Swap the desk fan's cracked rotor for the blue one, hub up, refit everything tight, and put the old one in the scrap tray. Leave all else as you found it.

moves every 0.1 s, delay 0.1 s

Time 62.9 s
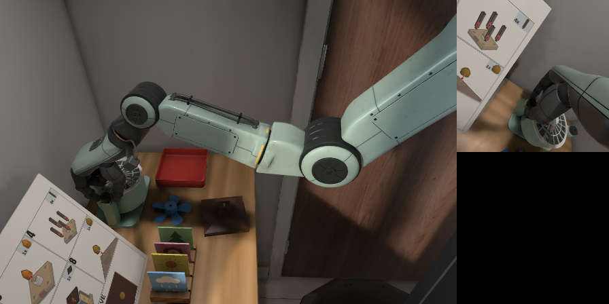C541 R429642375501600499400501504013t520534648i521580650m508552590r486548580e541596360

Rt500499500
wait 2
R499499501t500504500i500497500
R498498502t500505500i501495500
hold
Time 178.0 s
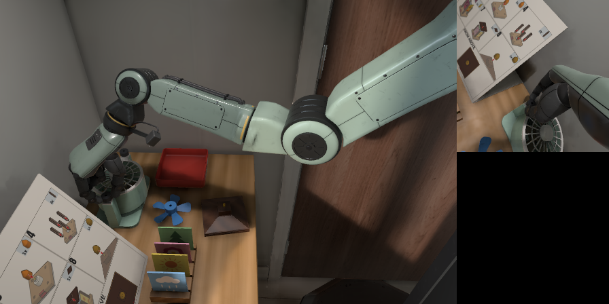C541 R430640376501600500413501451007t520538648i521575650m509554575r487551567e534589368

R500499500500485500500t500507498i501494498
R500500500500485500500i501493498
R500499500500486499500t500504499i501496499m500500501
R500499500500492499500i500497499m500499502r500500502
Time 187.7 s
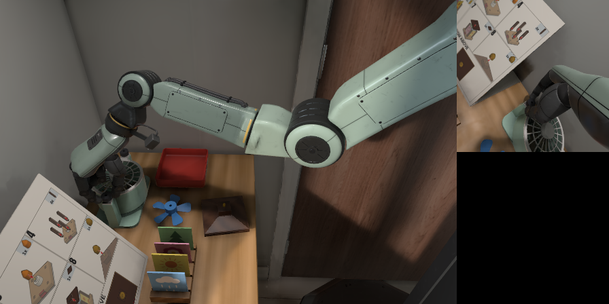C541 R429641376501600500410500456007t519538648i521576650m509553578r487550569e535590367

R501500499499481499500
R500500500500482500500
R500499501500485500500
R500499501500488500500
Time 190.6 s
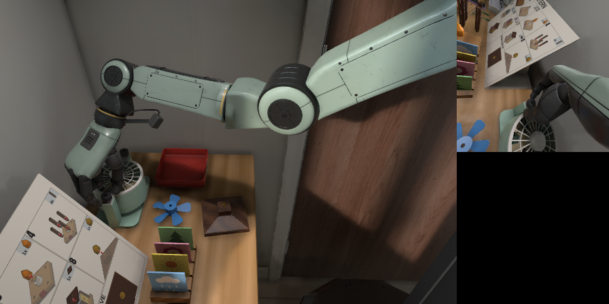C541 R429641376501600500437501422015t520532649i520581650m508553588r487548580e524578374

R500500500500507500500
R500500500500515500500
R500500500500521500500
R500500501500525500500
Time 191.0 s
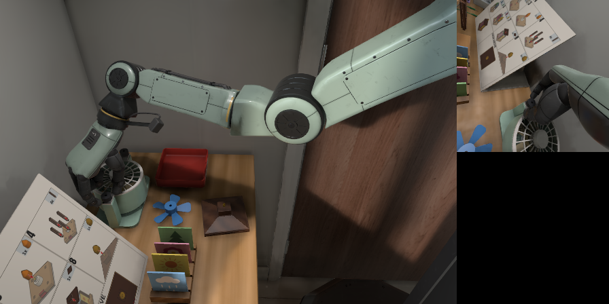C541 R429641376501600499426501433015t520532649i520581650m508553589r487548580e527582372

R500500500500529500500
R500501499500531500500
R501501499500532500500
R501500500501532500500
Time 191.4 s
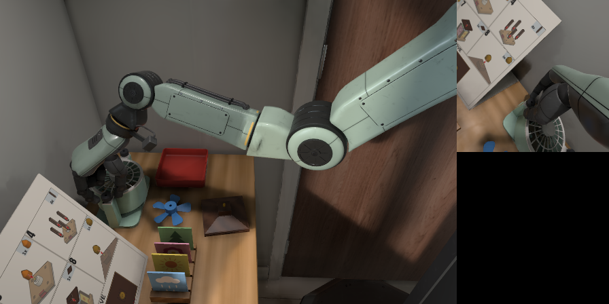C541 R430641376501600498402501479015t520532649i520581650m508553589r487548580e539594364

R500500500501531500500
R500500499501531501500
R500500499501531500500
R500501499501530500500
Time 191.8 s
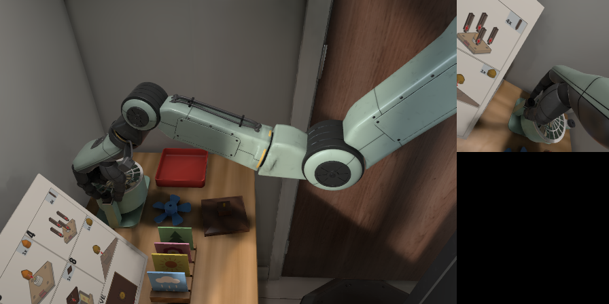C541 R430641375500600498402500521015t520532649i520581650m508553589r487548580e542597359

R500500500501529500500
R500500500501527499500
R499499500501524499500
R500500500501520499500
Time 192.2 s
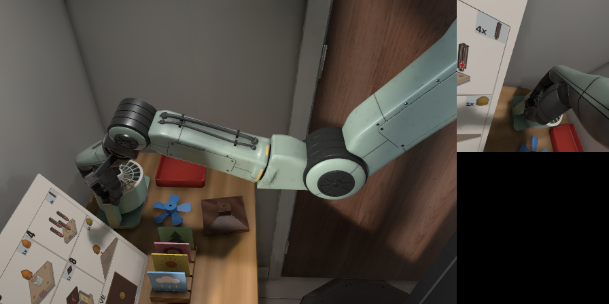C541 R429641375499600498420500560015t520532649i520580650m508553589r487548580e541597354

R500501500501514499500
hold
R500501500500501500500
hold
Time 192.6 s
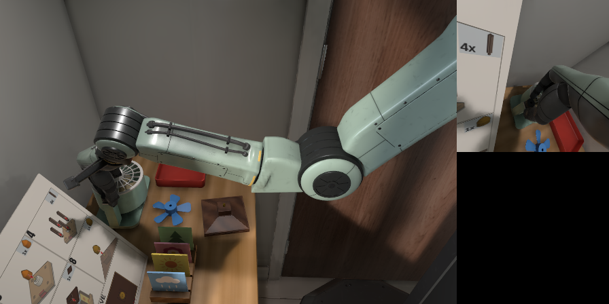C541 R429641375499600499431500573015t520532649i520580650m508553589r487548580e538595351

hold
R500501499t499505500i500496500
Rt500506500i501494500
Rt500506500i501494500
Rt500506500i501494500
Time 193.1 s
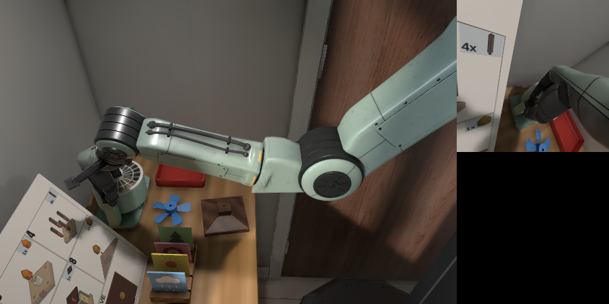C541 R429641375499600499431500573010t519536649i521577650m508553589r487548580e538595351

Rt500503499i500497499
Rt501506498i501493498m500500498r500500498
Rt501507497m500500496r500500496
R500500500t501508498i501492498
R500500500500499500500m500500496r500500496
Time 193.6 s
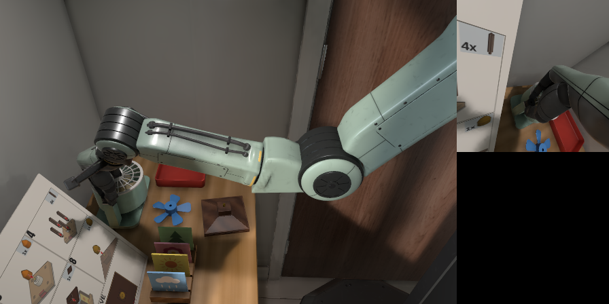C541 R429641375499600499431500573007t519537649i521574650m508553586r487549577e538595351

R500500500500495500500m500500496r500500497
R500500499500491500500m500500496r500500497
R499499499500487500500m500500496r500501497
R499499500500484500500
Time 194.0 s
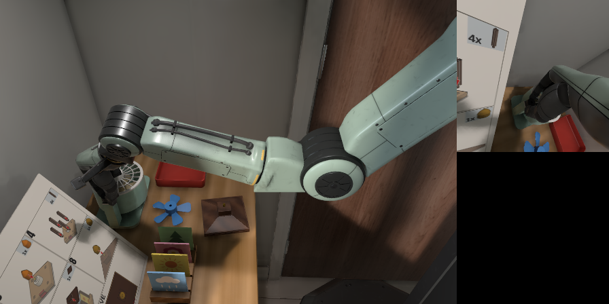C541 R429641375499600499424500565006t520538649i521575650m508553582r487549573e539596352

R500499500500482500500m500500497r500501498
R500499500499480500500
R500500500499478500500t500507498r500501498
R500500499500477500500
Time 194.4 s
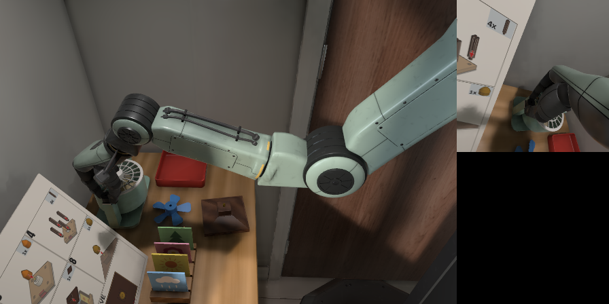C541 R429641375500600499409501540007t520538649i521574650m508553578r487550570e542597355

R500499499500476500500
R500499499499475500500
R500499500499474500500
R500499500499474500500
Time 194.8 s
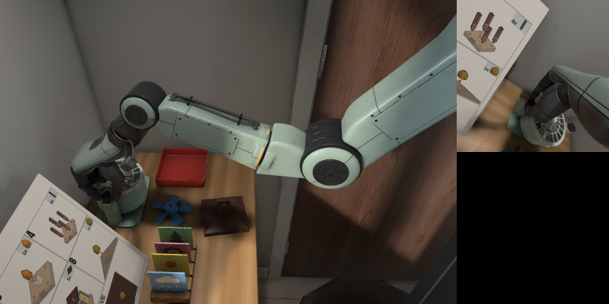C541 R429641375501600499400501504006t520538649i521574650m508553578r487551569e542597359

R500500500500475500500
R500500500500475500500
R500500500499475500500
R500500500499476500500
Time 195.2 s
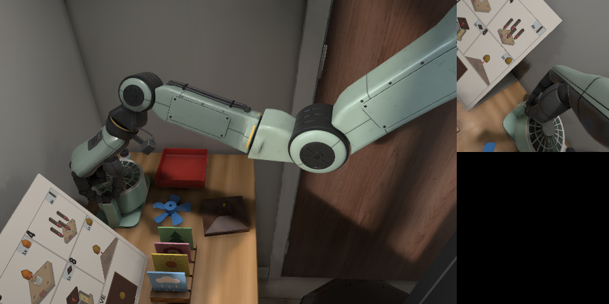C541 R429641376501600500406501465006t520538649i521574650m508553578r487551569e537593365

R501499500500478500500
R501499500500479500500
R500499499499481500500
R500499499499484500500
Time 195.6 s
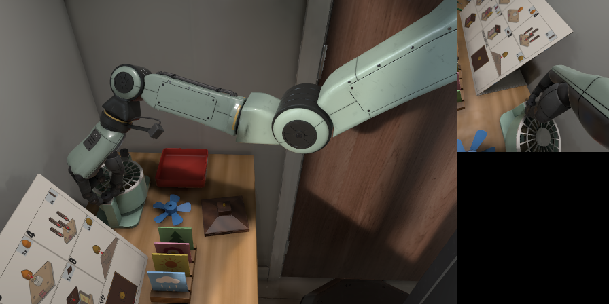C541 R429641376501600500424500435006t520538649i521574650m508553578r487551569e531586370

R501499500500486500500
R501499500500489499500
R501499499500494499500
R501499500500498500500
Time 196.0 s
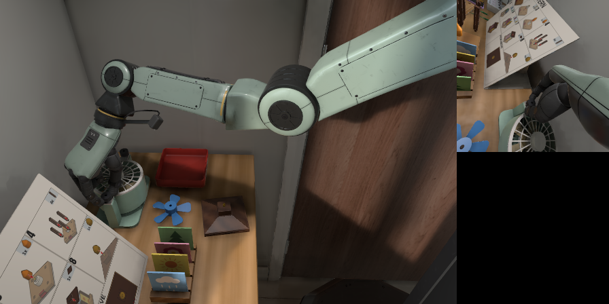C541 R429641376501600500437500422006t519538649i521574650m508553578r487551569e525578373

hold
hold
Rt500506499i501493498
Rt500502499i500497499
Rt500499500i500501500
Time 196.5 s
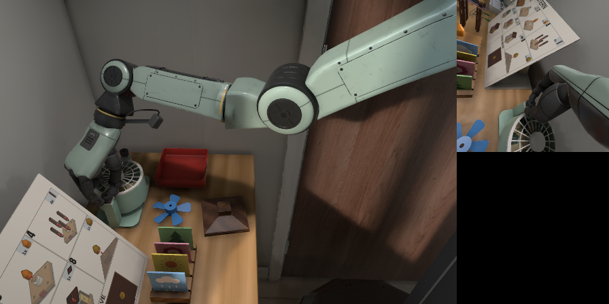C541 R429641376501600500438500422008t519537649i521575650m508553578r487551569e524578374

hold
Rt500499500i500501500
Rt500499500
Rt500498500i499502500
Rt500496500i499505500m500500502r500499502
Rm500498504r500498506
Ri500502499m500497505r500499507
Rm500498505r500499507
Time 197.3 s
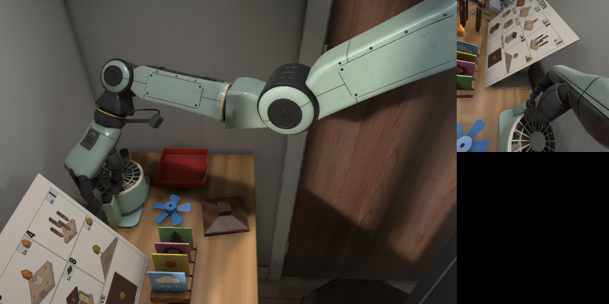C541 R429641376501600500438500422014t519533649i520580651m508552581r487549573e524578374

Rm500500503r500500505
Rm500500503
Rm500500503
hold
Rm500501502
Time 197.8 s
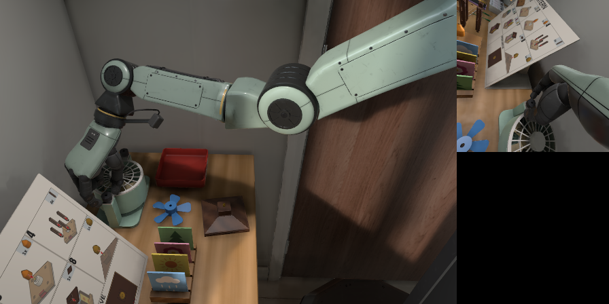C541 R429641376501600500438500422014t519532649i520580650m508550587r487549579e524578374

hold
Rm500501501
R500500500500506500500m500501501
R500501500500513500500
R500500500500519500500m499501501
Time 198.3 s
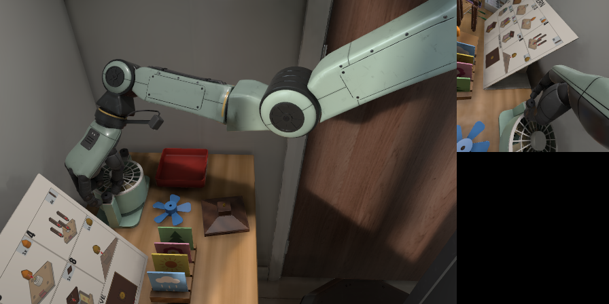C541 R429641376501600500433500426014t519532649i520580650m508551589r487549579e525579373

R500500500500524500500
R501500500500528500500
R501500500500531500500
R500500500500532500500
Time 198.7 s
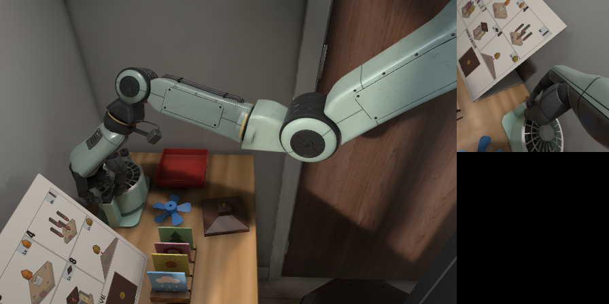C541 R430641376501600499410501457015t519532649i521580650m508552589r487549579e534589368

R499500500501532501500
R499501500501531501500
R500501500501531500500
R500500499501531500500
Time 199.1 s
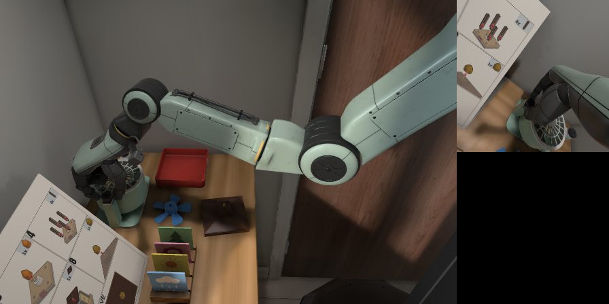C541 R429641376500600498400500505015t519532649i521580650m508552589r487549579e541596361

R500500499500530500500
R500501500500530500500
R500500500501529500500
R499500500501525499500
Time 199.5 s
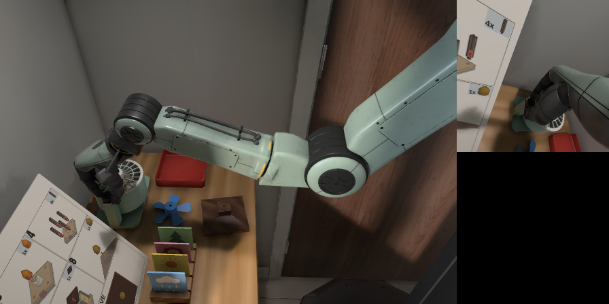C541 R429641375499600498413500550015t519532649i521580650m508552589r487549579e542598355

R499500500501521499500
R500500500501516499500
R500500500501508499500
hold
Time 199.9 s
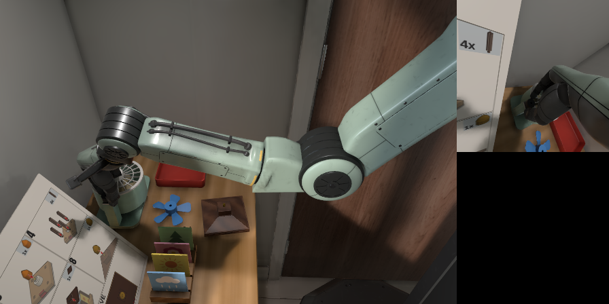C541 R429641375499600499431500572015t519532649i521580650m508552589r487549579e539595351

hold
R500500499t501502500
Rt501505500i500497500
Rt500505500
Rt500504500i500497500
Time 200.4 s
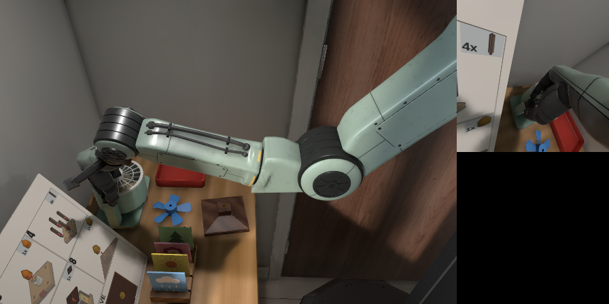C541 R429641375499600499431500572012t520534649i521580650m508552589r487549579e538595351

Rt500499500i500497500
Ri500497501
Ri500496501
Ri500495500
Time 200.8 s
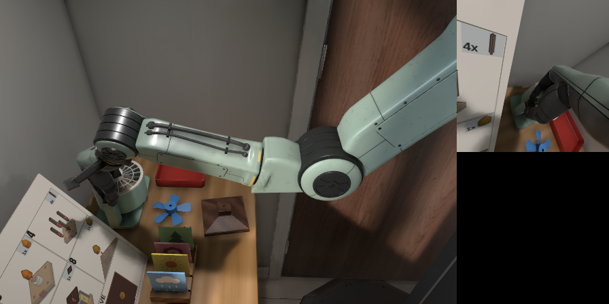C541 R429641375499600499431500572010t519534649i521576650m508552589r487549579e538595351

Ri501493500
R500500500499496500500t500503500i500496499
R500501500499491500500t500507499i501493498m500500498r500500498
R501501500500487500500t500508498i501492497m501500496r500500496
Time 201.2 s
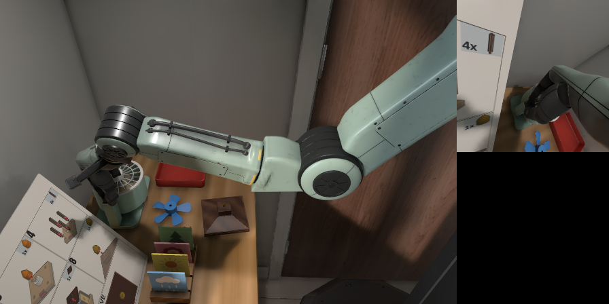C541 R429641375499600498428501569009t519534649i521573651m507552589r487549579e538595352

R501500500500484500500t500508498i501491498
R500500501500482500500m500500496r500500497
R500500500500480500500m500500496r500500497
R501500500500479500500m500500496r500500497
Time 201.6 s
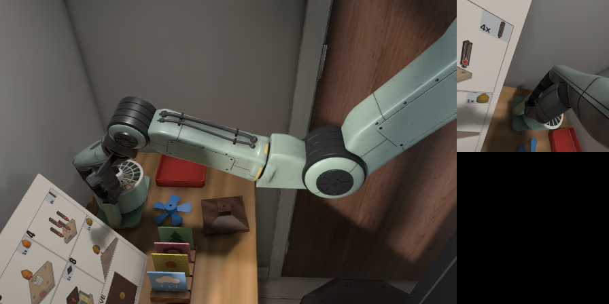C541 R429641375500600499413500549007t520536649i521572651m508552584r487549575e541597354

R501500500500477500500m500500496r500501497
R501500500499476500500
R501499500499475499500m500501497r500501497
R501500500500474499500
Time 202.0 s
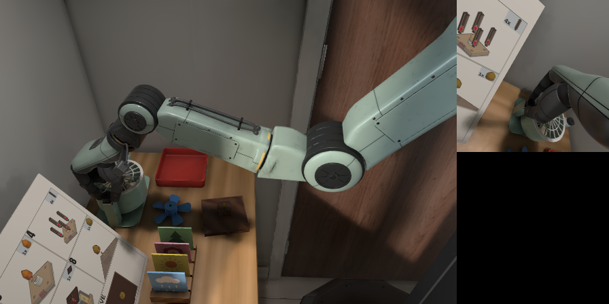C541 R429641375501600499401501515007t520536649i521573651m508552580r487550571e542597358

R500500500500474500500
R500500501499474500500
R500500501499474500500
R500500501499475499500
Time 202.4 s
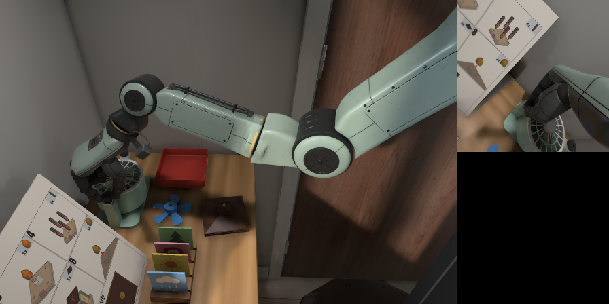C541 R429641376501600500403501475007t520536649i521572651m508553578r487550569e539594363

R501501501499476499500
R501501500500478500500
R501501500500479500500
R501501501500481499500
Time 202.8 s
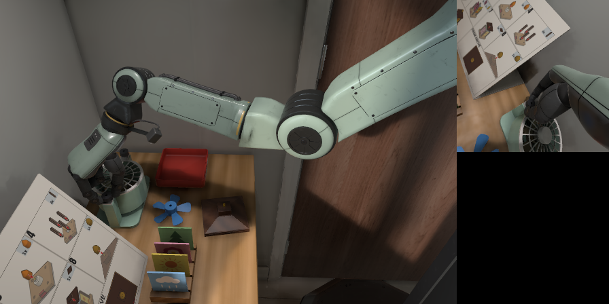C541 R429641376501600501418501443007t520536649i521572651m508553578r487550569e532588369

R501501501499483499500
R501501501499485499500
R501501501500488499500
R501501501500493499500
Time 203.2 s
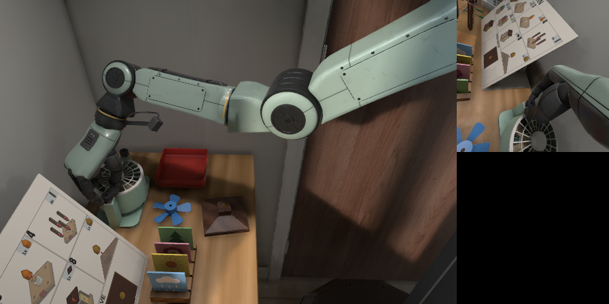C541 R429641376501600500435501424007t520536649i521572651m508553578r487550569e526580373

hold
hold
Rt499505499i501493498r500501500
Rt500502499i501497499
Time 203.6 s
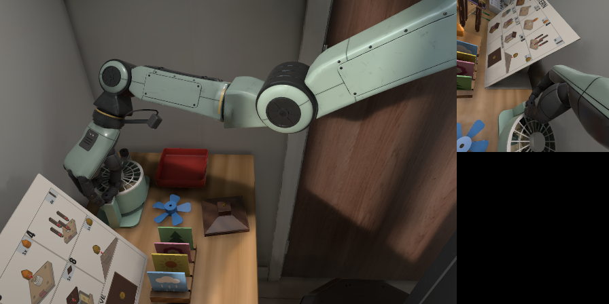C541 R429641376502600500438501422007t520536649i521572651m508553578r487550569e523577374

Rt500499500i500501500r500499500
Rr500499500
Rt500499500
Rt500498500i500500499
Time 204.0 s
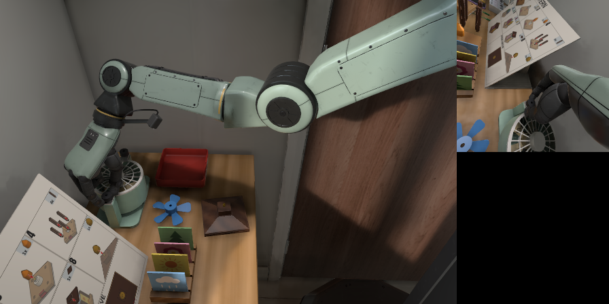C541 R429641376502600500438501422009t519536648i521575651m508553578r487550569e523577374

Rt500496500i499502499
Rt500492500i499507499m500500502r500500503
Rt500490501i499508499m500501504r500499506
Rt500491501i499505500m500501505r500499507
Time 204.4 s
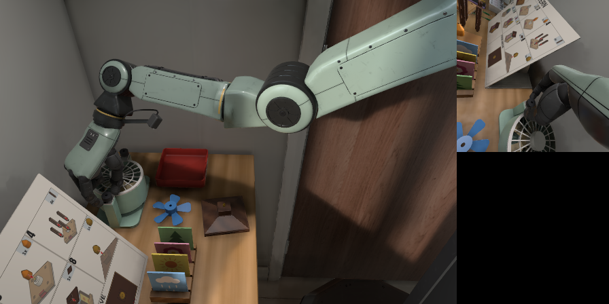C541 R429641376502600500438502422015t519532648i520579650m508553579r487550571e523577374

R500500500i500501500m500499508r500499506
Rt500496500i500498500m500498505r500500504
Rm499499505r500500503
Rt500499500
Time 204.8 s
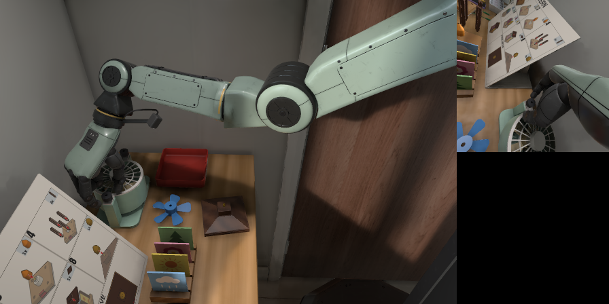C541 R429641376502600500438502422022t519525649i520582650m508552587r487549578e523577374

hold
Rt500501500m500500501
R500500500500505501500
R500500500500512501500t500502500
R501500499500519500500t500503500
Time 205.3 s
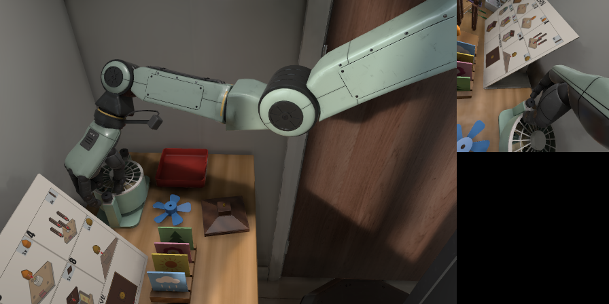C541 R429641376501600500433501426022t519525649i520581650m508552589r487549580e525578373

R500500499500524500500t500503500
R500500499501527500500t500503500i500499500
R500500500501530500500
R500500500501532501500t500503500
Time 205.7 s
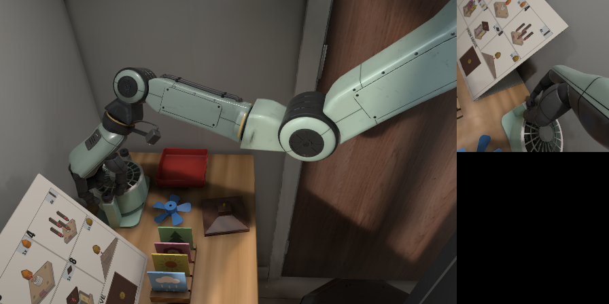C541 R429641376502600500410502456018t519529649i520581650m508552589r487549580e533588368

R500500500501532501500
R500500499501532500500t500502500
R500500500501531500500
R501500500501531501500
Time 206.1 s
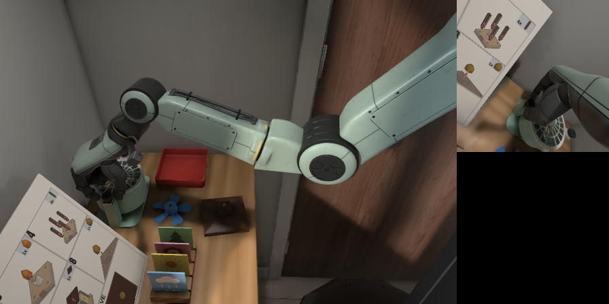C541 R430641376502600499400502504016t519531649i520581650m508552589r487549580e541596361

R501499499501531500500
R500499499501530500500
R499499500501528500500
R499500500501526500500
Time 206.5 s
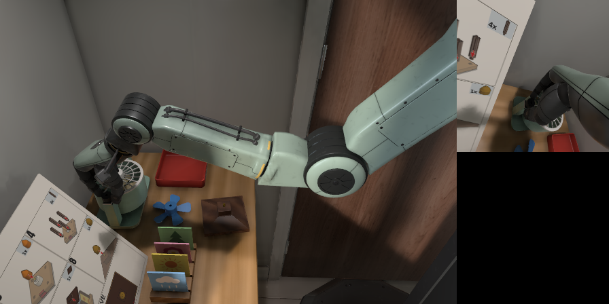C541 R429640375500600499413501549015t520532649i520581650m508552589r487549580e542597355

R499500500501522500500
R500500499500516500500
R500499500500509500500
hold
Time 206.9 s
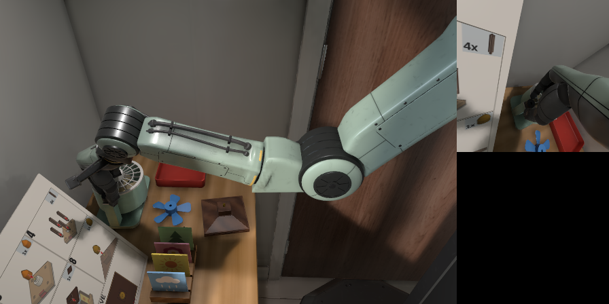C541 R429640375499600499431500572015t520532649i520581650m508552589r487549580e538595351

hold
Ri500499500
Rt500503500i501496500
R501500499t500505500i501494500
Ri500494500
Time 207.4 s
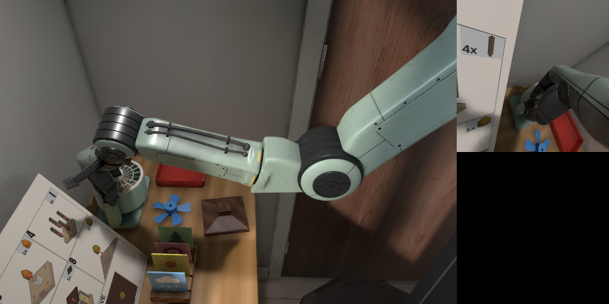C541 R429640375499600499431500573013t520533649i521578650m508552589r487549580e538595351

Rt500504500i500494500
Rt500504500i500499500
Rt500503499i501496499
Rt500506498i501493497m500500497r500500496
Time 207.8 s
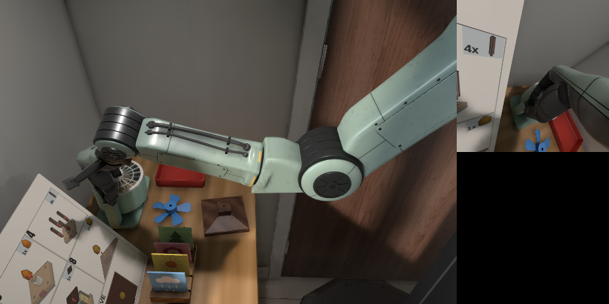C541 R429640375499600499431500573008t520537649i521575651m508552589r487549580e538595351

Rt500505498m500500496
R500501500500499500500t500507498i501492498
R501500500500495500500i501493499m500500496r500500497
R501500500500491500500m500500496r500500497
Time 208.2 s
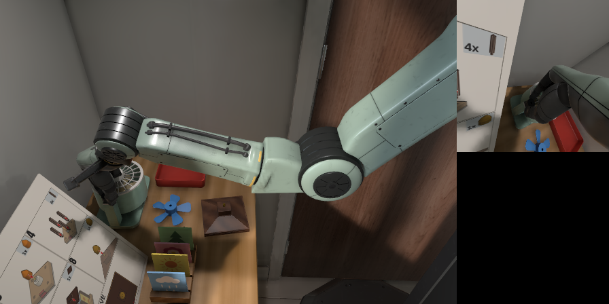C541 R429640375500600499429500570007t520537648i521574650m508552585r487549575e539595351

R501500500500487500500t500506499m500500496r500500497
R500500500500484500500i501492498m500500496r500501497
R500501500500482500500
R501501500500480500500m500501497r500501498
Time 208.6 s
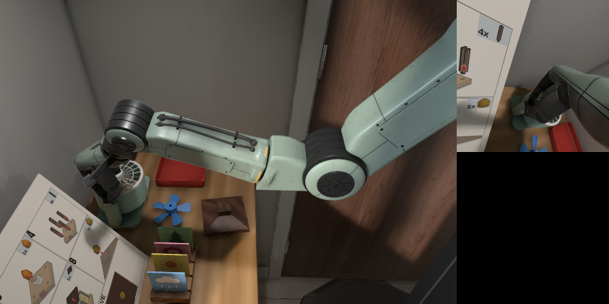C541 R429640375500600500415500552007t520537648i521574651m508553580r487550571e541597354

R501500500499478500500
R500500501499476499500r500501498
R500500501500475500500
R501500500500475500500
